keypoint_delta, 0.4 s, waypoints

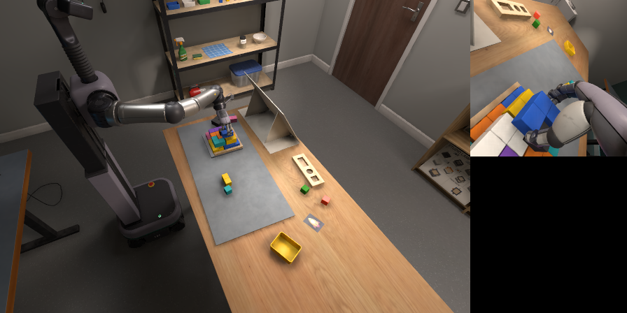R -55 882 944, 1 100 0, 37 0 -93, 54, tips 13 7 105, 20 73 105, 5 73 105, -9 36 46. Base. Camera 1820, -1 76 65, 100 1 0

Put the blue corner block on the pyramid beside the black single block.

R497508499505500489494501516t502528495i499485499m500485497r500500500 B500500500
